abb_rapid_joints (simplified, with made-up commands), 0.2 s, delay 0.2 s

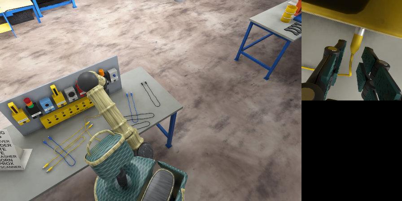R joints 136 10 -40 102 37 -38 -35, 643 -638 80, 8 -4 -100, -50 -86 0, 30. Torso joints 555. Base. Camera -204 239 1433, 27 -59 -76, -90 -43 1
MoveAbsJ [135.8,9.8,-40.4,102.0,37.0,-37.8,-35.2], v10, fine, tool0;
g_MoveTo 29.8;
Set_torso [555.2];
Set_base [0.0,0.0,0.0];

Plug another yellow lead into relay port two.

MoveAbsJ [136.0,0.0,-41.2,108.7,44.0,-39.9,-20.9], v300, fine, tool0;
g_MoveTo 30.3;
Set_base [0.1,0.0,0.1];
